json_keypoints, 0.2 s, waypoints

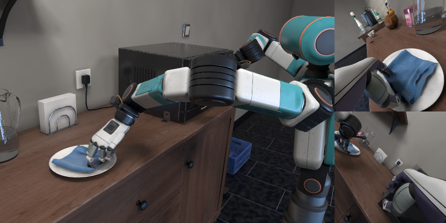R 439 37 185, 24 9 -97, 91 33 26, 26, tips 15 27 122, 24 68 123, 6 68 123, -9 32 79, -18 32 71. L 560 487 27, 19 -2 -98, -5 -100 1, 54, tips 16 -12 122, 24 -82 123, 6 -82 123, -9 -31 78, -18 -32 70. Camera -11 1028 469, 50 -80 -34, -83 -55 6
{"right": {"points": [410.1, 26.7, 301.3, 418.5, 29.7, 179.5, 460.1, 44.9, 191.4], "thumb": [15.2, 27.2, 121.7], "index": [24.0, 68.0, 122.6], "middle": [6.4, 68.1, 122.8], "ring": [-8.7, 31.6, 78.7], "little": [-18.0, 32.2, 70.7]}, "left": {"points": [536.8, 489.9, 144.7, 557.8, 450.3, 27.3, 561.6, 524.5, 26.5], "thumb": [15.7, -12.4, 121.9], "index": [23.6, -81.7, 123.1], "middle": [6.4, -81.6, 122.7], "ring": [-8.7, -31.4, 78.2], "little": [-18.4, -32.5, 70.1]}}

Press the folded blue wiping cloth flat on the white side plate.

{"right": {"points": [410.3, 26.6, 301.3, 418.7, 29.6, 179.5, 460.2, 44.8, 191.3], "thumb": [15.2, 27.3, 121.7], "index": [23.7, 67.8, 122.5], "middle": [6.5, 68.4, 122.7], "ring": [-8.7, 31.5, 78.1], "little": [-18.3, 32.4, 71.0]}, "left": {"points": [536.0, 489.6, 143.1, 557.6, 458.3, 25.7, 560.1, 516.4, 25.1], "thumb": [15.7, -24.4, 120.9], "index": [23.6, -75.7, 123.1], "middle": [6.4, -75.6, 121.7], "ring": [-8.7, -30.3, 74.2], "little": [-16.4, -31.5, 66.1]}}
